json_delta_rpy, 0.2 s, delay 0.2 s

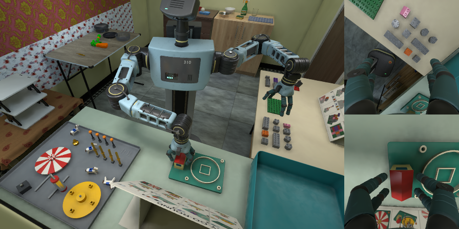R 455 43 846, 1 1 -100, 17 98 2, 56, tips 19 -36 131, 19 36 131, -19 36 131, -19 -36 131. L 169 506 977, 0 -1 -100, 92 39 0, 112, tips 19 66 131, 19 -66 131, -19 -66 131, -19 66 131. Base. Camera 932 52 1575, -72 -8 -69, -11 99 1

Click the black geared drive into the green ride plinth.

{"right": {"position": {"x": -5.3, "y": -37.2, "z": 12.4}, "rotation": {"roll": -0.4, "pitch": -0.1, "yaw": -0.5}}}
